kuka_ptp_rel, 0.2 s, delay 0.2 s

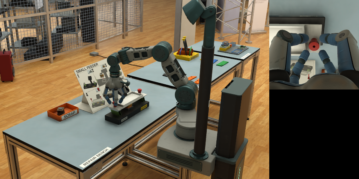R joints 60 -71 26 86 -1 67 -28, 561 -57 136, 0 1 -100, 76 65 1, 42, tips 0 -30 158, 30 0 157, 0 30 158, -30 0 157. Torso joints 592. Base. Camera -512 1510 995, 47 -79 -38, -86 -51 0

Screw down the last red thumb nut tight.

PTP_REL {A1 0.13, A2 -0.45, A3 -0.08, A4 0.02, A5 0.86, A6 0.00, A7 -25.32}
GRIP(41.3)
